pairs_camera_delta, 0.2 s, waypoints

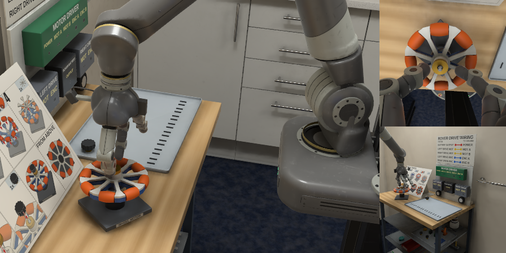R -161 69 1259, -8 86 50, 19 -48 86, 42, tips 0 -34 176, 30 125 157, 0 32 178, -30 125 157. Camera 1640, 5 -86 -51

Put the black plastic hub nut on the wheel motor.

position x=+0 y=-8 z=-2 rotation rx=+0.0 ry=+0.4 rz=+0.3 grip=+1 thumb thumb_x=+0 thumb_y=+0 thumb_z=+1 index index_x=+0 index_y=+0 index_z=+0 middle middle_x=+0 middle_y=-1 middle_z=+0 ring ring_x=+0 ring_y=+0 ring_z=+0
